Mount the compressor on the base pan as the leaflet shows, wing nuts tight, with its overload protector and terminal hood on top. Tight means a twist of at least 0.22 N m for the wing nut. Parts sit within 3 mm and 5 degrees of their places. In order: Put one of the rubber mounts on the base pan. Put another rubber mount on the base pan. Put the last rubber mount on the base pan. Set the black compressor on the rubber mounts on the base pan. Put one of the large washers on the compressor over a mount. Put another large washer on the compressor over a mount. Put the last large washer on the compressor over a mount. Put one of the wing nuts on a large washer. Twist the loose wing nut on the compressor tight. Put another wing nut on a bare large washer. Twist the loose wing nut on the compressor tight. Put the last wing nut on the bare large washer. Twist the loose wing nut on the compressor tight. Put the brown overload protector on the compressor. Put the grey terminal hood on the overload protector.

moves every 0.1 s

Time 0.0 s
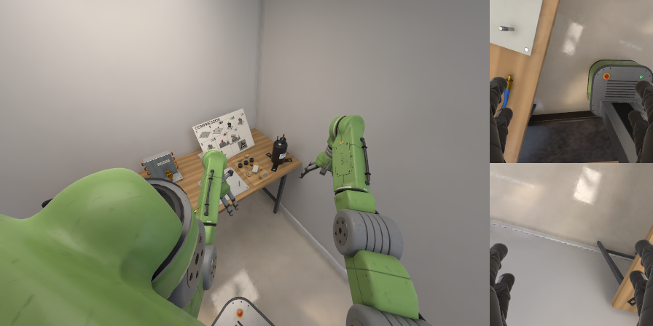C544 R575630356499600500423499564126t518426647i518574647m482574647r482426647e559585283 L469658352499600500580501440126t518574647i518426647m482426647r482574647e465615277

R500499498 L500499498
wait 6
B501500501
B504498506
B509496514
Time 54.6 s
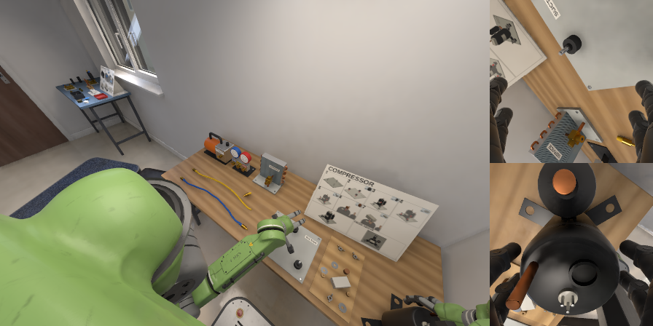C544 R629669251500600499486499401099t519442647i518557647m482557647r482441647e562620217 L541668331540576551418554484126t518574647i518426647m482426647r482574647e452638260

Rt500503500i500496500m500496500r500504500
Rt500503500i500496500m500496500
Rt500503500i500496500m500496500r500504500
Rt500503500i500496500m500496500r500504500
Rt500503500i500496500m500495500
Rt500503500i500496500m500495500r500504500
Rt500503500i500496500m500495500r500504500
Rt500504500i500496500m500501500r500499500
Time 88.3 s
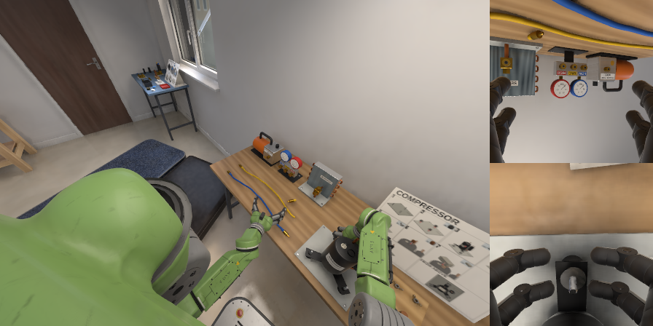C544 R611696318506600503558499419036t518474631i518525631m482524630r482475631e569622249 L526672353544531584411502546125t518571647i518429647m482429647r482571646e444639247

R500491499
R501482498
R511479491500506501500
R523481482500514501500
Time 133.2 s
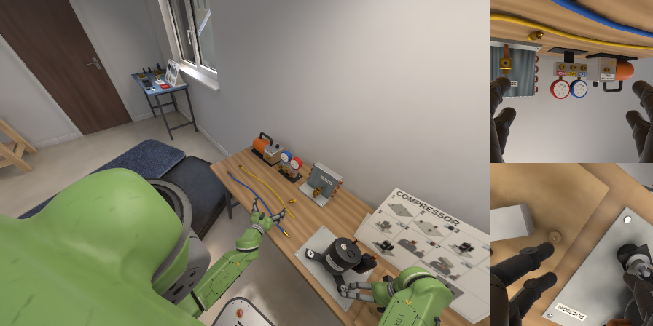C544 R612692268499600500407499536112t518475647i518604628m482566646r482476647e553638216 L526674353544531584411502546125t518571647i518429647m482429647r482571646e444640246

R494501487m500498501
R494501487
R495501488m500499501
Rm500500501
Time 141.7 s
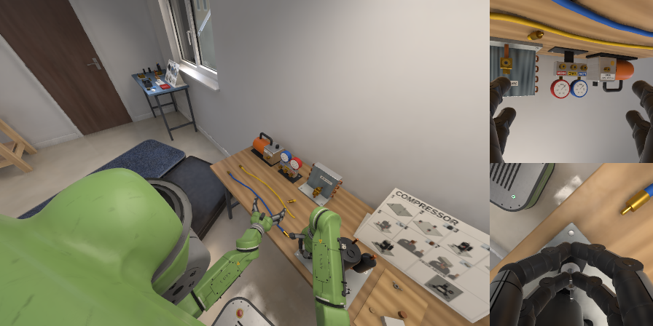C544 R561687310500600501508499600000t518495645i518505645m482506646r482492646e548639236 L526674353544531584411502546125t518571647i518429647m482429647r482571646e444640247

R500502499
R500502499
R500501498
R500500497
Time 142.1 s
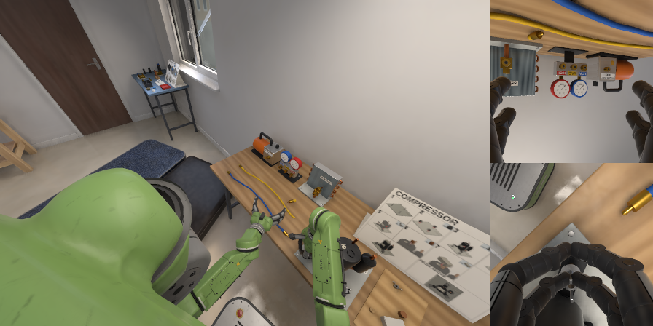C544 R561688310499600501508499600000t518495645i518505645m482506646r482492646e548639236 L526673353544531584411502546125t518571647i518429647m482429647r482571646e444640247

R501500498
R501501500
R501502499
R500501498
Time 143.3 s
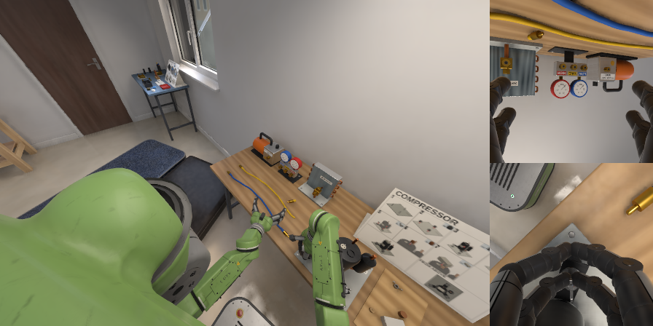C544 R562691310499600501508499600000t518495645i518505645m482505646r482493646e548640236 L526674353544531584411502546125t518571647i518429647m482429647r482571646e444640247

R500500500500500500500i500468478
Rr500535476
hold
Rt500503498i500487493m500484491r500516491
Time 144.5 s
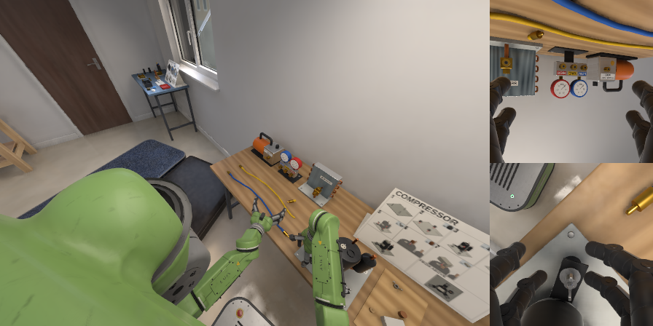C544 R562691310499600501508499600062t518445649i518522646m482521647r482463651e548640236 L526673353544531584411502546125t518571647i518429647m482429647r482571646e444640247

Rt500476492m500503500r500484499
Rt500480493r500485498
Rt500487495r500487498
Rt500491496r500488497
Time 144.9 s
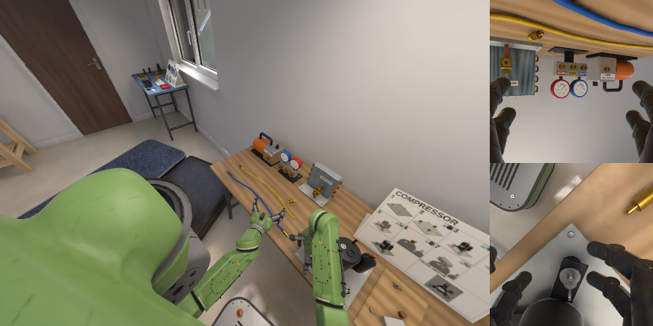C544 R562691310499600501508499600091t518417640i518524647m482524646r482444650e548640236 L526674353544531584411502546125t518571647i518429647m482429647r482571646e444640247

R499500499t500492497r500489497
R499500501500496500500t500493497
R498500503500493500500t500494497
R497500504500492500500t500493496r500498499
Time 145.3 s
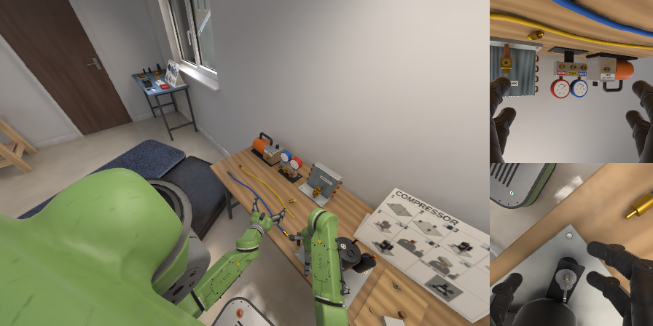C544 R561691311499600501503499600099t518409637i518524647m482524647r482436647e548640237 L526674353544531584411502546125t518571647i518429647m482429647r482571646e444640247

R496501504500492500500
R497501505500492500500t500495497
R498500505501491500500t500495496
R497500504501491500500t500495496
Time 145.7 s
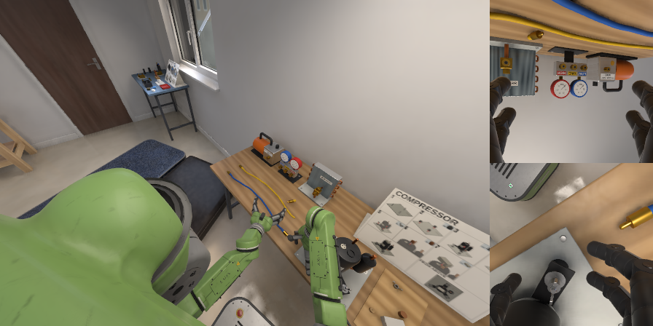C544 R560692313499600501490499600106t518402633i518524647m482524647r482435647e548639239 L526674353544531584411502546125t518571647i518429647m482429647r482571646e444640247

R496500504500492500500t500495497
R497500504500492500500
R498500504500492501500t500497498
R498501504500492501500t500499499
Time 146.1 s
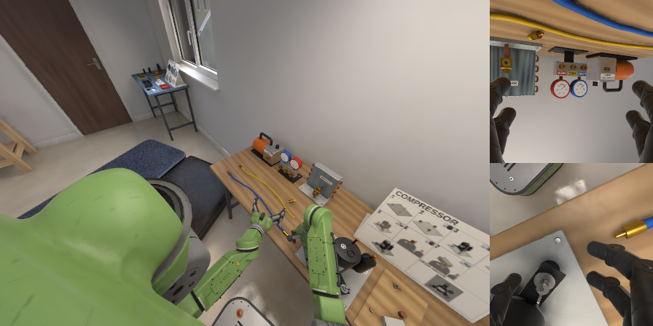C544 R559692315499600500478500598111t518397629i518524647m482524647r482435647e548638241 L526674353544531584411502546125t518571647i518429647m482429647r482571646e444640247

R498501504500492500500
R497500504501492500500
R497500504501493500500
R498500503500495500500
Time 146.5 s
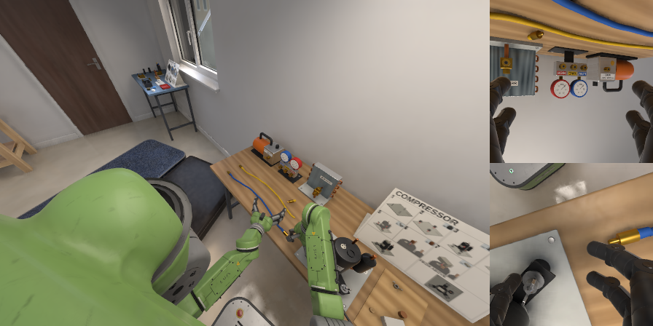C544 R558693318499600500466499594111t518397628i518524647m482524647r482435647e548638242 L526673353544531584411502546125t518571647i518429647m482429647r482571646e444640247

hold
R500499499
hold
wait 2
R493499506
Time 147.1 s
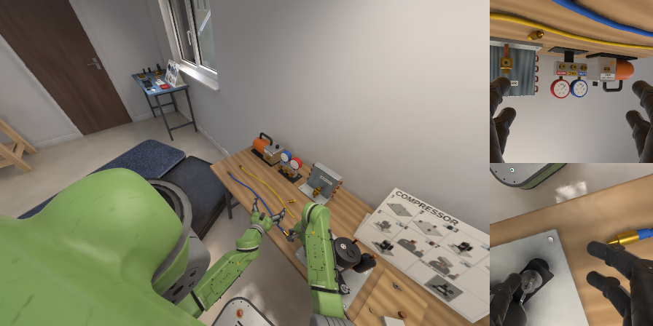C544 R558693318499600500465499594111t518397628i518524647m482524647r482435647e548637243 L526673353544531584411502546125t518571647i518429647m482429647r482571646e444640247

R487498513
R488497518
R492498516
R493498505501500500500r500505502
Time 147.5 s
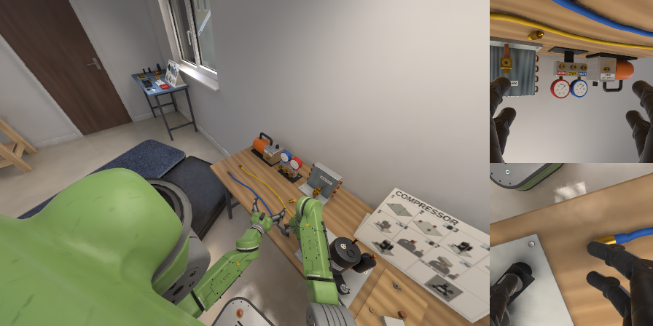C544 R554692325499600500465500594111t518397628i518524647m482524647r482431646e547634249 L526674353544531584411502546125t518571647i518429647m482429647r482571646e445640247

R495499493r500508503
R501500490r500504501
R508500496r500500499
R514500503r500497499
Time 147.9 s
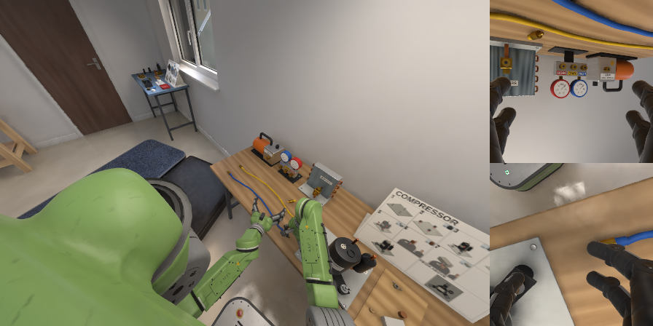C544 R554692323499600501465499594111t518397628i518524647m482524647r482437647e547636247 L526673353544531584411502546125t518571647i518429647m482429647r482571646e444640247

R516501508
R515501508r500496500
R516501503r500496499
R516501495r500493498
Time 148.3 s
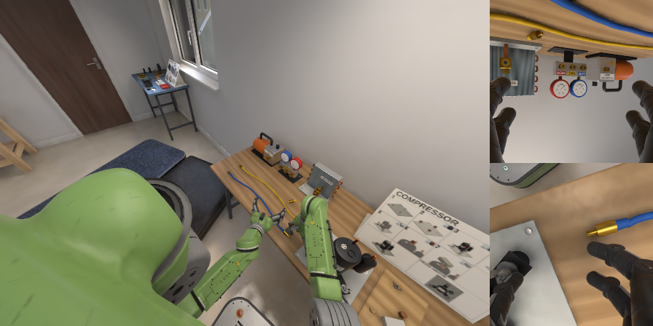C544 R560693325498600500466499594112t518396628i518524647m482524647r482437648e550634250 L527674353544531584411502546125t518571647i518429647m482429647r482571646e445640247

R518499488r500491497
R515500481r500485495
R509500480r500485495
R505500492r500486495
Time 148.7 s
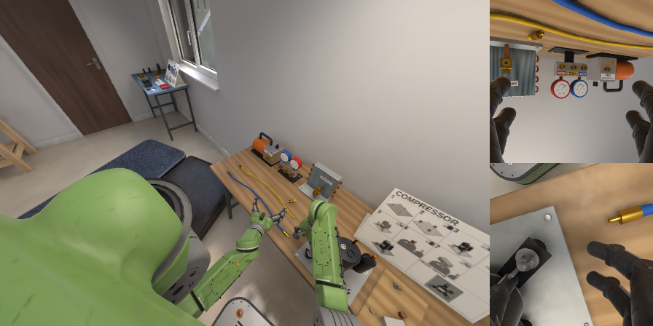C544 R565693320498600501465499594112t518396628i518524647m482524647r482428644e550636245 L526673353544531584411502546125t518571647i518429647m482429647r482571646e444640247

R503500507r500500501
R498500509r500508503
R493500503r500511504
R488500494r500508502
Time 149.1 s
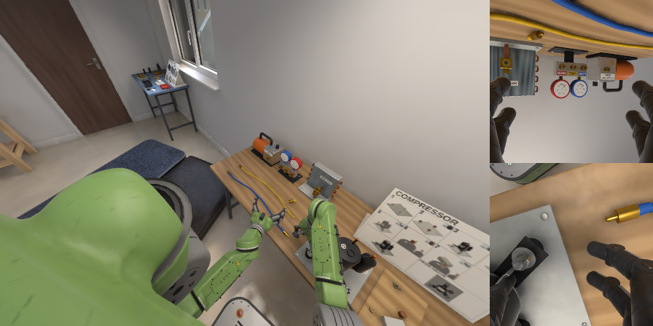C544 R564693322499600500465499594111t518397628i518524647m482524647r482430646e550635247 L526674353544531584411502546125t518571647i518429647m482429647r482571646e445640247

R486499489r500505501
R485500489r500506501
R486500495r500506501
R485499503r500508501
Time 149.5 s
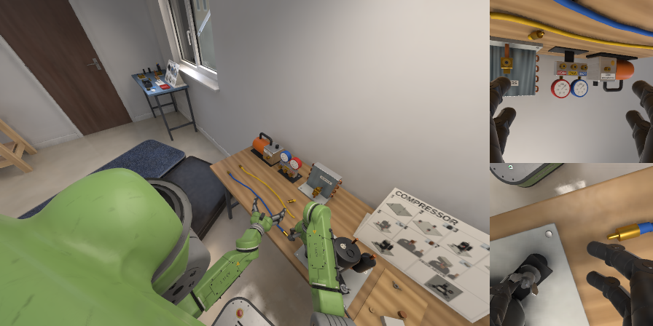C544 R559693319499600501465499594111t518397628i518524647m482524647r482433646e548637244 L526673353544531584411502546125t518571647i518429647m482429647r482571646e444640247

R485499511
R487499517r500510502
R490499518r500513503
R493499506r500511504
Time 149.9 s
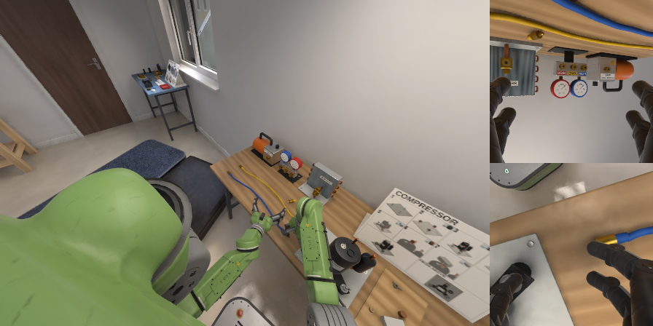C544 R554693324499600500465499594112t518396628i518524647m482524647r482436646e547635250 L526674354544531584411502546125t518571647i518429647m482429647r482571646e445640248

R495499491r500503502
R502499489r500494499
R509499495r500492498
R514499503
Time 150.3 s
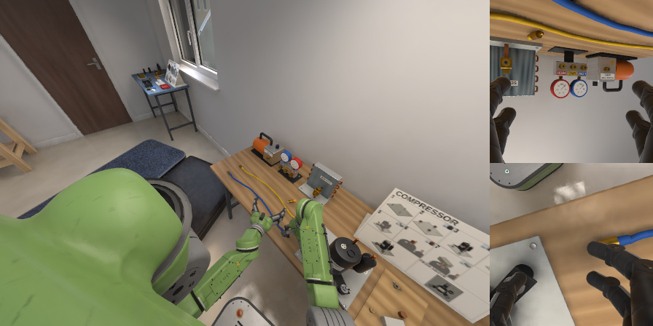C544 R555693323499600501465499594112t518396628i518524647m482524647r482438648e547636247 L526673353544531584411502546125t518571647i518429647m482429647r482571646e444640247

R515499509r500496499
R514499509t500499499r500496498
R517499505r500493498
R516500495r500490497
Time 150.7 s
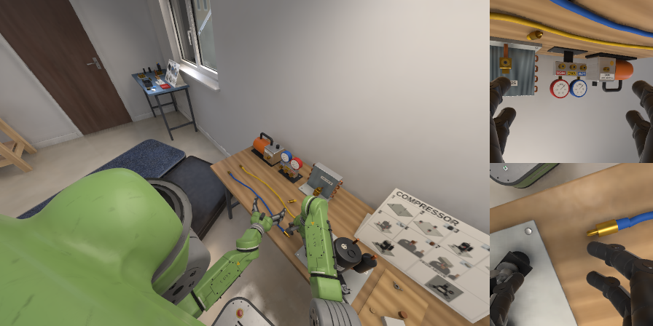C544 R560693325498600500466499594112t518396627i518524647m482524647r482437647e550634250 L527674353544531584411502546125t518571647i518429647m482429647r482571646e445640247

R517499487r500487496
R513500480t500501501r500484495
R508500479
R506500491
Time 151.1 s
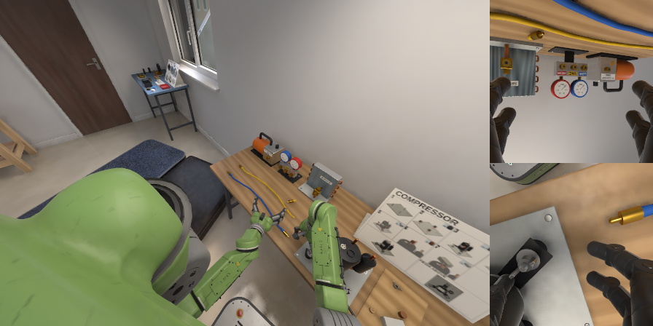C544 R565693319498600501465499594112t518396628i518524647m482524647r482425644e550636245 L526673353544531584411502546125t518571647i518429647m482429647r482571646e444640247

R505500506r500505502
R500500509r500511504
R494500504r500512504
R487501495r500507502
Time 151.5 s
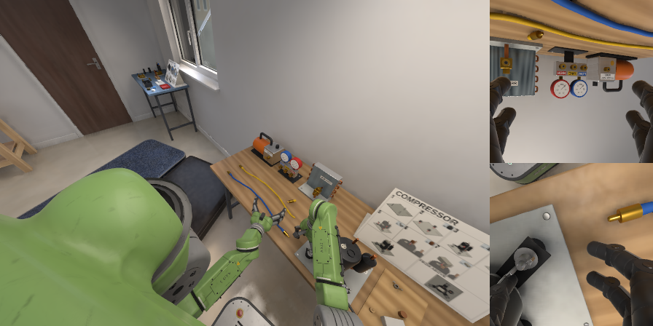C544 R566693321498600500465499594111t518397628i518524647m482524647r482430646e551635247 L527674353544531584411502546125t518571647i518429647m482429647r482571646e445640247

R484499490
R484499490r500502500
R486500494
R485499503r500503500
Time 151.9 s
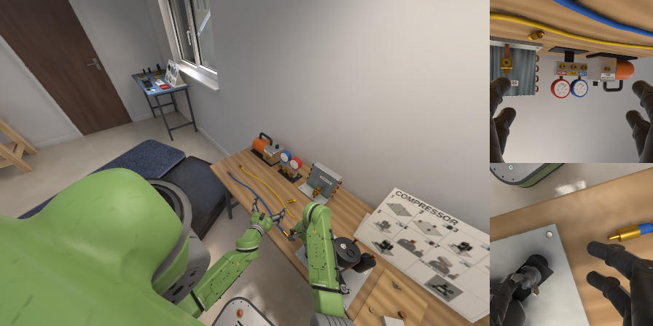C544 R559693319499600501465499594112t518396628i518524647m482524647r482433646e548637243 L526673353544531584411502546125t518571647i518429647m482429647r482571646e444640247

R483499511r500504501
R485499517r500506502
R490499516r500510503
R493499505r500512503
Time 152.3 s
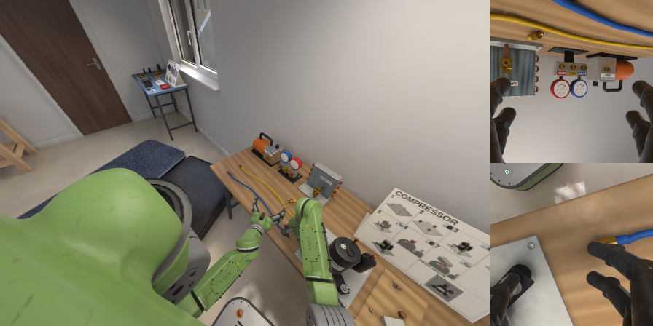C544 R553693324499600500465499594112t518396628i518524647m482524647r482435647e547635249 L526674353544531584411502546125t518571647i518429647m482429647r482571646e445640247

R495500492r500508502
R501499490r500498500
R509499496r500493499
R514500504r500493498
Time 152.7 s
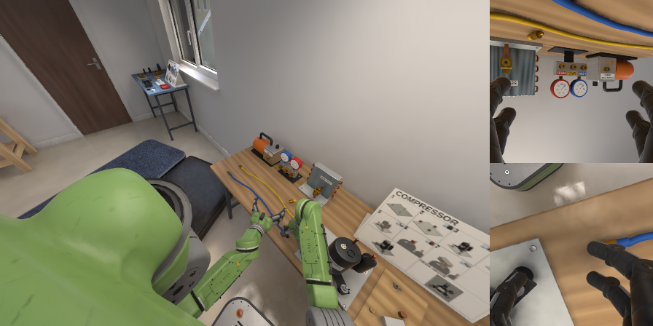C544 R554693323499600501465499594112t518396628i518524647m482524647r482439648e547636247 L526673353544531584411502546125t518571647i518429647m482429647r482571646e444640247

R516501509
R515500508r500495498
R516499503r500493497
R516499495r500490497
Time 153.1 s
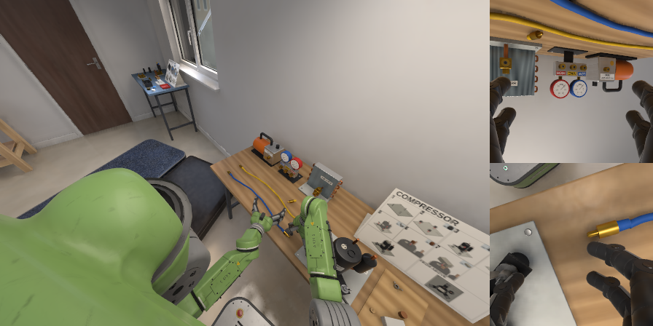C544 R559694325498600500466499594112t518396628i518524647m482524647r482437647e549634250 L527674353544531584411502546125t518571647i518429647m482429647r482571646e445640247

R517499487r500487496
R514500480r500485495
R508500480r500484495
R506500493r500488496
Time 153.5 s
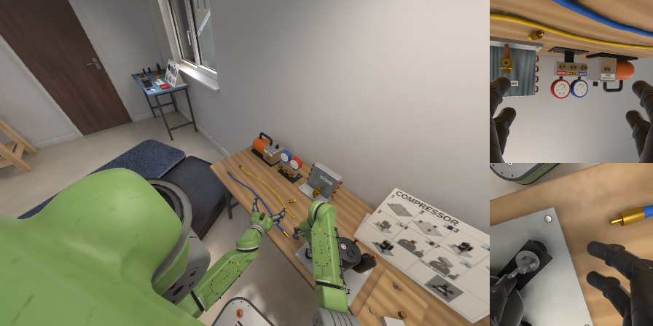C544 R565693319498600501465499594112t518396628i518524647m482524647r482427644e550636245 L526673353544531584411502546125t518571647i518429647m482429647r482571646e444640247

R505499507r500502501
R503500508r500509503
R502499504r500512504
hold
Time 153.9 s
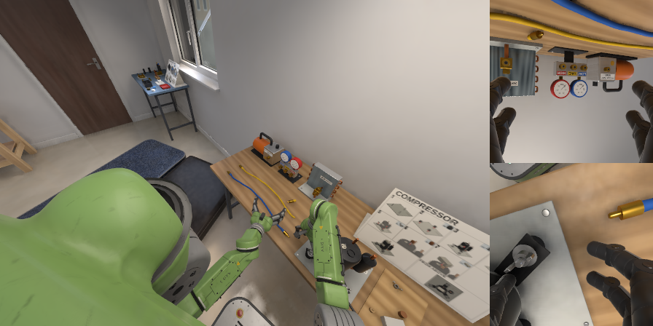C544 R566693322498600500465499594111t518397628i518524647m482524647r482430645e551635247 L526674353544531584411502546125t518571647i518429647m482429647r482571646e445640247

hold
Rr500501501
hold
hold
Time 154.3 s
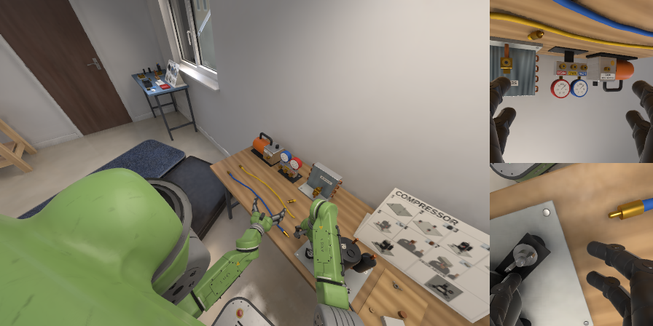C544 R566693322498600500465499594112t518396628i518524647m482524647r482434647e551635247 L526673353544531584411502546125t518571647i518429647m482429647r482571646e444640247

hold
hold
hold
hold
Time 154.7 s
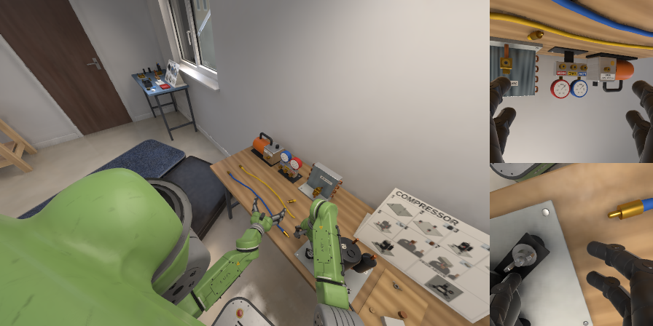C544 R566693322498600500465499594112t518396628i518524647m482524647r482434647e551635247 L526674353544531584411502546125t518571647i518429647m482429647r482571646e444640247

R495499498
R490500498
R487500494
R486500489
